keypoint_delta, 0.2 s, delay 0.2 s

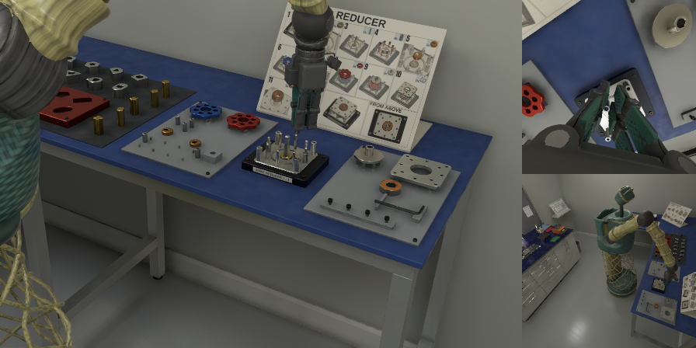R 126 633 1350, 0 100 0, 29 0 -96, 11. Base. Camera 722, 2 50 87, 100 -5 0

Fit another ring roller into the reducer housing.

R499506501502501489496501509
